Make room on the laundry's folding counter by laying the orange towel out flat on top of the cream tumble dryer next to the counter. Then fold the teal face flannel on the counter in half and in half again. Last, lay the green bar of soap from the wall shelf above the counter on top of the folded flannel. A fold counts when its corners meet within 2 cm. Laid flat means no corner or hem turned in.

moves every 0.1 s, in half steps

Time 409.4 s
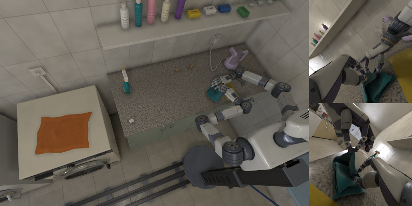C564 R666789428450583476425445464050t525538625i521570626m504636616r485632610l466616593e759736397 L670772409472583548542556428022t525465626i521449623m504407626r488406622l472405607e618770341

Ri501490499
Ri500489498
Ri500489497
Ri499490497
Ri499490497
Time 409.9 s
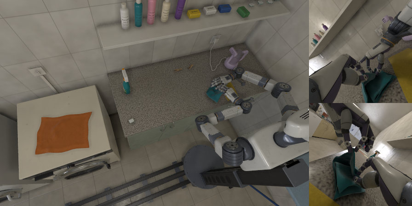C564 R666789428450583476425445464043t525537625i521555623m504636616r485632610l466616593e759736397 L670772409472583548542556428022t525465626i521449623m504407626r488406622l472405607e618770341

Ri499491497
Ri499491497
hold
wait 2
R497496506 L507510511500498500500e502488512
R494494513 L513520522500496500500e507478523
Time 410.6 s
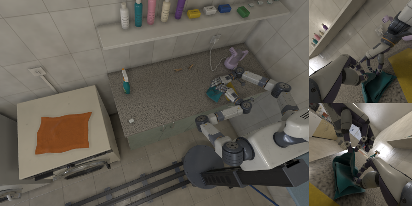C564 R666789428450583476425445464044t525534626i520551622m504636616r485632610l466616593e759735397 L670773410472583548542556428022t525465626i521449623m504407626r488406622l472405607e618770342

R492492517 L518526531500496500500e512472530
R492494517500498500500 L518528533500496500500e515474526
R492492517 L516530530500496500500e520482517
R490494517500496502500 L515532526500494500500
R490496515500496500500 L515534524
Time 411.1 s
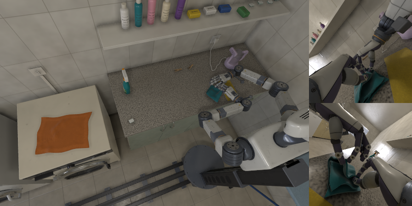C564 R664787432450583475426444463044t525534626i520550622m504636616r485632610l466616593e754735398 L674780417470583547545556430022t525465626i521449623m504407626r488406622l472405607e622765347

R490498515500496500500 L513534522500496500500
R492498513500496500500 L510532519
R495500511 L508530515500498500500
R497502510 L504528513
R497502508 L505524509
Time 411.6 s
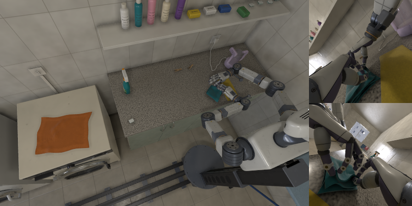C564 R662787435451583474427444461044t525534626i520550622m504636616r485632610l466616593e748735400 L676787421469583546546556431022t525465626i521449623m504407626r488406622l472405607e627766346

R497502506 L501520504
L500516502
R500502502 L500510500
hold
hold
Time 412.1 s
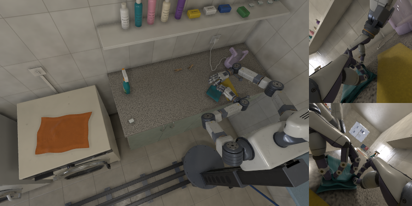C564 R662787436451583474427444461044t525534626i520550622m504636616r485632610l466616593e746736400 L676791422469583547546556431022t525465626i521449623m504407626r488406622l472405607e628767345

hold
R497502508
R494506513
R492508519
R492508517
R495506511
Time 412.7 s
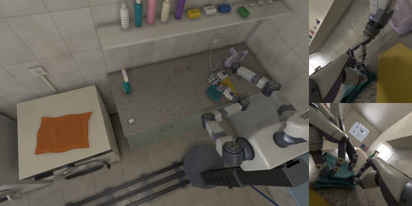C564 R661788439451583474427444461044t526534626i520550622m504636616r485632610l466616593e741737400 L676791422469583546546556431022t525465626i521449623m504407626r488406622l472405607e628767345

hold
hold
hold
R498504500 L498502500
R498508498 L496502499
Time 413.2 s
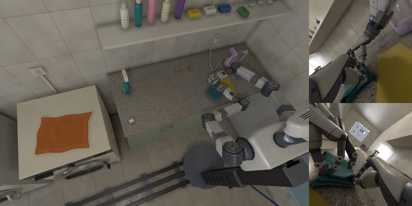C564 R661789439451583474427444461044t526534625i520550622m504636616r485632610l466616593e740737400 L676791422469583547546556431022t525465626i521449623m504407626r488406622l472405607e628767345

R491510495 L488502496
R483506494 L481500493
R475502493 L475500491e472502498
R473500490 L473500490e472500498
R475500491 L475502493e474502497
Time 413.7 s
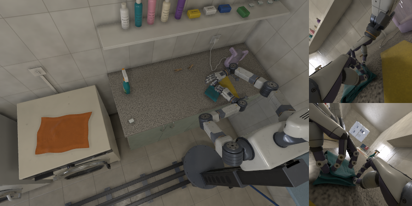C564 R656790437451583474427444461044t526534625i520550622m504636616r485632610l466616593e738738400 L672791420469583546546556431022t525465626i521449623m504407626r488406622l472405607e623768344

R475500491 L477500493e474504495
R475502493 L475500491e474504495
R475500493 L475500491
R475500491 L475502491
R475502491 L475502491
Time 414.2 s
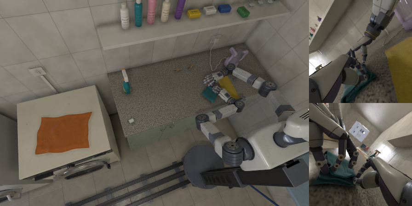C564 R650790435451583474427444461044t526534625i520550622m504636616r485632610l466616593e736738400 L666791418469583547546556431022t525465626i521449623m504407626r488406622l472405607e617769343

R475502491 L475500493
R475502493 L475500493
R475500493 L475500493
R477500493 L477502491
hold
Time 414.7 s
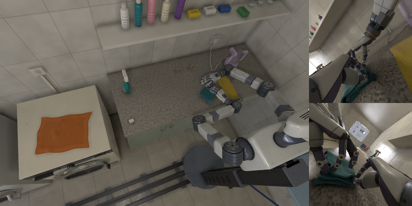C564 R645790434451583474427444461044t526534625i520550622m504636616r485632610l466616593e733738400 L660791416469583547546556431022t525465626i521449623m504407626r488406622l472405607e612769341

R494500497 L494502497
hold
R500502500
hold
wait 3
R498502500
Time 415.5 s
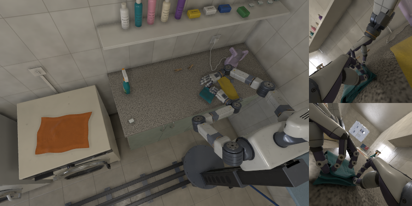C564 R645790433451583474427444461044t526534625i520550622m504636616r485632610l466616593e733738400 L660791416469583546546556431022t525465626i521449623m504407626r488406622l472405607e611770341

hold
hold
hold
L500504500
R498500500 L498508500
R492500497 L492508497
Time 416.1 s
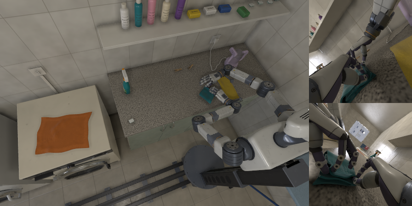C564 R644790433451583474427444461044t526534625i520550622m504636616r485632610l466616593e733739400 L660791416469583547546556431022t525465626i521449623m504407626r488406622l472405607e611770340

R486500496 L486506496
R483502494 L483504494
R482502496 L481504493
R483502494 L481504493e482496498
R482500496 L482504496
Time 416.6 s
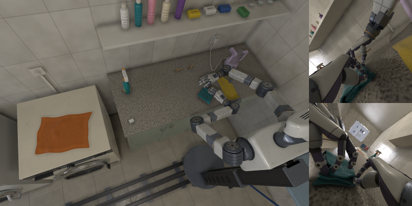C564 R641790432451583474427444461044t526534625i520550622m504636616r485632610l466616593e731739400 L656791414469583547546556431021t525464625i521448623m504407626r488406622l472405607e608770339

R483500494 L482504496
R482502496 L481504493
R483502494 L481504493
R482502496 L481504493
R484500496 L480504495
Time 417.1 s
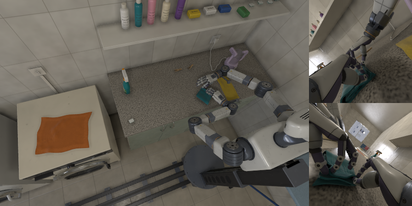C564 R637790430451583474427444461044t526534625i520550622m504636616r485632610l466616593e728739400 L653792413469583547546556431021t525464625i521448623m504407626r488406622l472405607e604770338

R484500496 L482504496
R488500496 L488504496
hold
hold
hold
R500498502
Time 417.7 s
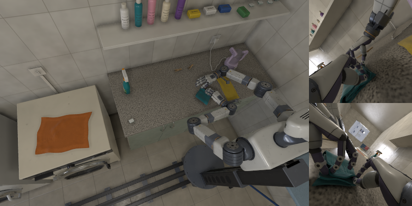C564 R635790430451583474427444461044t526534625i520550622m504636616r485632610l466616593e727739400 L651792412469583547546556431021t525464625i521448623m504407626r488406622l472405607e602770337

R499496504
hold
hold
hold
Ri501510504
Ri500508502
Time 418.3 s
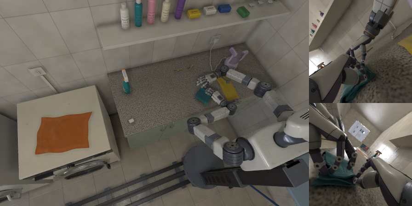C564 R635789430451583474427444461044t526535625i520553624m504636616r485632610l466616593e727739400 L651792412469583547546556431021t525464625i521448623m504407626r488406622l472405607e602770337

hold
Ri500506500
Ri500508501
Ri500509501
Ri500509501
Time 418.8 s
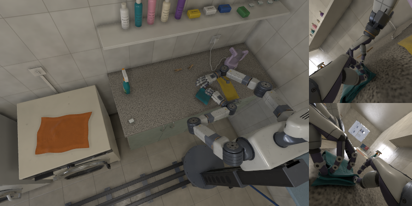C564 R635790430451583474427444461048t526538625i520565625m504636616r485632610l466616593e727739400 L651792412469583547546556431021t525464625i521448623m504407626r488406622l472405607e602770337

Ri501509500
Ri501508500
hold
hold
R505500505
R513502510
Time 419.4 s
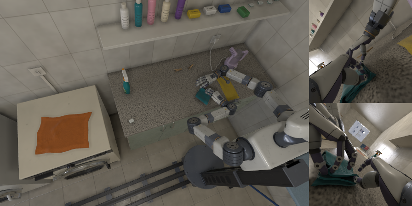C564 R635790430451583474427444461053t526538625i521575625m504636616r485632610l466616593e727739400 L651792412469583547546556431021t525464625i521448623m504407626r488406622l472405607e602770337

R518502514
R518502514
R522496515
R526488515
R534482514500498500500
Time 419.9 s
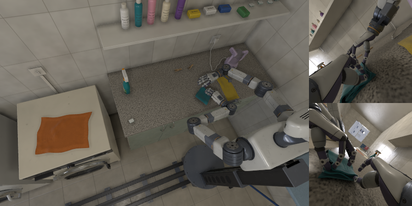C564 R640789434451583474427444461052t525538625i521575625m504636616r485632610l466616593e729738400 L651792412469583547546556431021t525464625i521448623m504407626r488406622l472405607e602770337

R539480509500496500500
R541478507500494500500
R538480505
R524488503
R512496502
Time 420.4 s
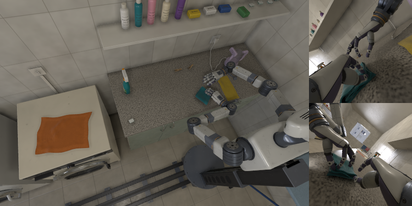C564 R649784435451583473428444459052t525538625i521575625m504636616r485632610l466616593e735735401 L651792412469583547546556431021t525464625i521448623m504407626r488406622l472405607e602770337

hold
hold
Rt503501500i500504501m500501500
Rt523512494i501521500m500504498r499501499
Rt538531480i503543492m500509494r499504496l499501498
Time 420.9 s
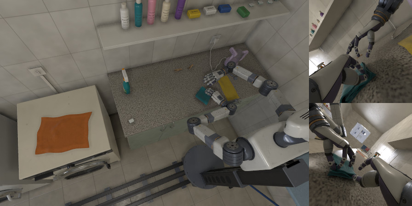C564 R649784435451583472428444459055t538543623i522587626m504638615r485632609l466617593e735735401 L651792412469583547546556431021t525464625i521448623m504407626r488406622l472405607e602770337

Rt536546465i505559475m501511491r498509492l497503496
Rt511553456i504546475m501510491r498510491l495503496
Rt499538466i502523483m501509491r499508492l495506494
Rt490522480i501507493m500506494r499505495
Rt495506495i499498502m500502498
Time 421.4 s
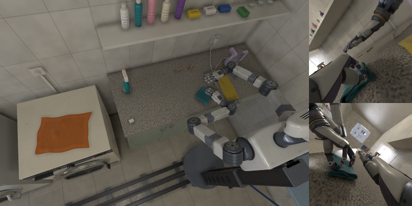C564 R649784435451583472428444459030t560602574i526640601m505653602r483644598l460623586e735735401 L651792412469583547546556431021t525464625i521448623m504407626r488406622l472405607e602770337

Rt498493506i494478517m499483513r500493507
Rt495478513i490445527m499429521r502452523l502479515
Rt484465513i493420521m501398490r506409505l510437514
Rt471457503i497429507m502413461r507408466l516419486
Rt471462494i500458497m503458455r505443447l514439460
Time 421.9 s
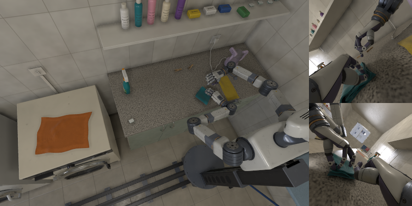C564 R649784435451583472428444459000t538564587i517557627m505547591r489546593l470549591e735735401 L651792412469583547546556431021t525464625i521448623m504407626r488406622l472405607e602770337

Rt479475493i500485497r502483460l509475460
Rt490488497m500498493l504497481
Rt495497497i500501501m500499495l501500494
R509504493500498500500t497498498i500498499r500500499e508494503 L498498500
R523514481498494502500t499499499i500497499 L496490498
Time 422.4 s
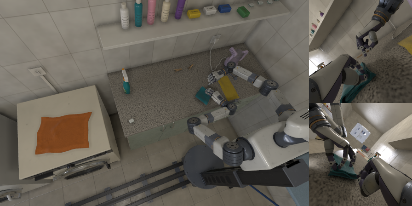C564 R650785434452583472428444458000t522545581i517548625m506543575r490540567l478539560e736735401 L651791412469583547546556431021t525464625i521448623m504407626r488406622l472405607e602770337

R538522471498492502500t499499499 L494482497
R545528465498492502500 L495476495
R545526465498494504500i500501500 L497472496
R541528463498494504500 L497472494
R533528466 L493472493
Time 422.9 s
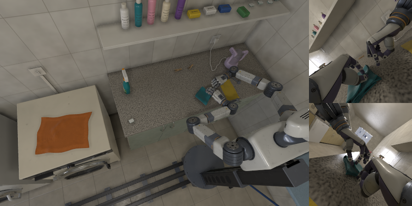C564 R660791426451581468432442455000t521544580i518546624m506543575r490540566l478539560e746738399 L650786411469583546546556431022t525465626i521449623m504407626r488406622l472405607e600769337

R522528469500496500500 L491474491e487490506
R514528472i500502501 L489476489
R505522474 L491482489
R501516478 L493488493
R494508483
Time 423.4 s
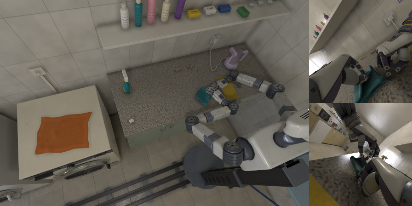C564 R662796420452581467433442455000t521544580i518548625m506543575r490540566l478539560e752740397 L648781409469583546546556431022t525465626i521449623m504407626r488406622l472405607e598767338

R492502487 L500498500
R491500489
R492500487
R492500487
R493500489i499500500
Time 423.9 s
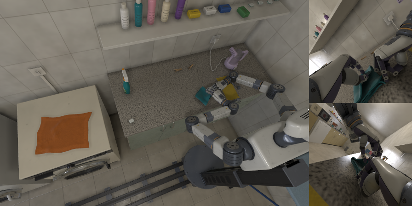C564 R660796417452581467433442455000t521544580i518548625m506543575r490540566l478539560e752740397 L648781409469583546546556431022t525465626i521449623m504407626r488406622l472405607e598767338

hold
hold
hold
L507510505
L515520512
L518528516
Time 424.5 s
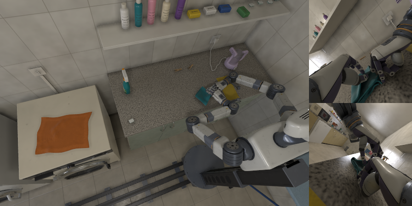C564 R660796416452581467433442455000t521544580i517548624m506543575r490540566l478539560e753741397 L649783410469583546546556431022t525465626i521449623m504407626r488406622l472405607e599767338

L516528514
L509526507
L504522502
L496516498
L495512495
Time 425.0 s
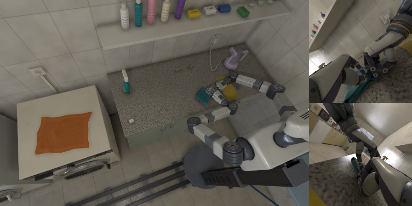C564 R660796416452581467433442455000t521544580i517548625m506543575r490540566l478539560e753741397 L651788412469583546546556431022t525465626i521449623m504407626r488406622l472405607e602769337

L493510493
L495510491
L495510491e492500497
L495510493
L494508497
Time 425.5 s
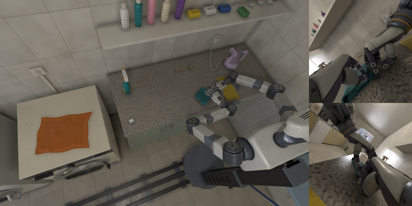C564 R660796416452581467433442455000t521544580i517548625m506543575r490540566l478539560e753741397 L650791410469583547546556431022t525465626i521449623m504407626r488406622l472405607e600770336

hold
hold
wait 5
L498488498
L498472498
L496460498
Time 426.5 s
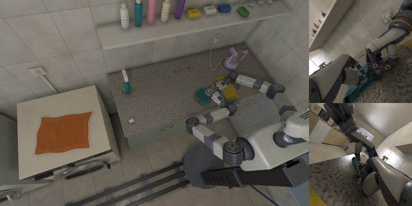C564 R660796417452581467433442455000t521544580i517548625m506543575r490540566l478539560e753741397 L649788409469583546546556431022t525465626i521449623m504407626r488406622l472405607e599770336

L499458496
L504464499
L510474503
L515496510e514492514
L516516514
